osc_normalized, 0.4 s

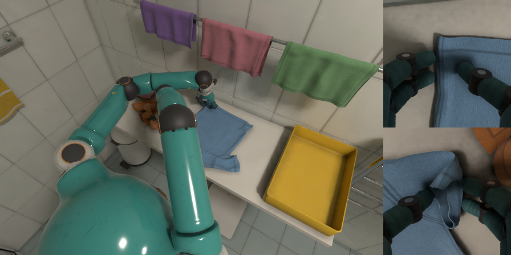R 473 189 880, 13 6 -99, 49 87 11, 29, tips 0 -23 145, 12 23 147, -12 23 147. L 674 134 880, 32 9 -94, -5 -99 -11, 22, tips 0 19 145, 12 -20 147, -12 -20 146. Base. Camera 35 -254 1667, 48 37 -79, 58 -81 -2

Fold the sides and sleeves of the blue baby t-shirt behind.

[0.000, 0.000, 0.000, 0.000, 0.000, 0.000, 0.96, 0.000, 0.079, -0.023, 0.000, -0.059, -0.016, 0.000, -0.067, -0.018, 0.000, 0.000, 0.000, 0.000, 0.000, 0.000, 1.00, 0.000, -0.076, -0.025, 0.000, 0.053, -0.016, 0.000, 0.053, -0.016, 0.000, 0.000, 0.000]
